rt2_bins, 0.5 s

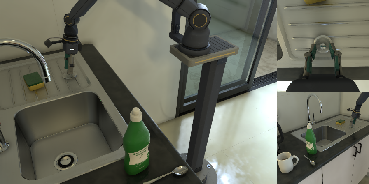R 597 -262 885, 22 0 -97, 0 -100 0, 42. Camera 742 760 1473, -35 -72 -59, -90 44 -1

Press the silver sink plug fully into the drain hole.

0 129 128 122 128 128 126 250
